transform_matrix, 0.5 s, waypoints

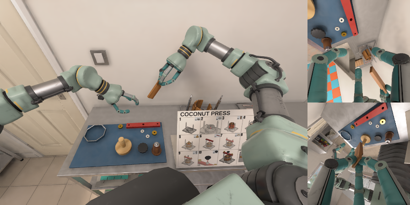R 526 -267 342, 2 64 -77, -99 -8 -9, 3, tips 0 -14 146, 5 5 146, -7 5 145. L 540 -103 246, -2 -62 -78, 99 -10 5, 61, tips 0 41 147, 32 -20 147, -32 -20 146. Base. Head -24 41. Camera 104 -36 636, 68 -31 -66, -41 -91 0
right matrix: 0.114 -0.993 0.016 0.526 -0.766 -0.078 0.638 -0.267 -0.632 -0.086 -0.770 0.342; gripper: 0.003; thumb: 0.000 -0.014 0.146; index: 0.005 0.005 0.146; middle: -0.007 0.005 0.145
left matrix: 0.109 0.994 -0.022 0.540 0.776 -0.099 -0.623 -0.103 -0.621 0.051 -0.782 0.246; gripper: 0.061; thumb: 0.000 0.041 0.147; index: 0.032 -0.020 0.147; middle: -0.032 -0.020 0.146
base: 0.000 0.000 0.000
head: -0.420 0.722

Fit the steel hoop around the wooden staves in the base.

right matrix: 0.749 -0.662 0.007 0.513 -0.606 -0.681 0.412 -0.416 -0.268 -0.313 -0.911 0.336; gripper: 0.000; thumb: 0.000 -0.004 0.141; index: -0.005 -0.003 0.138; middle: 0.003 -0.002 0.140
left matrix: 0.357 0.934 -0.009 0.579 0.876 -0.338 -0.343 0.009 -0.323 0.114 -0.939 0.167; gripper: 0.139; thumb: 0.000 0.077 0.146; index: 0.068 -0.039 0.147; middle: -0.067 -0.039 0.146
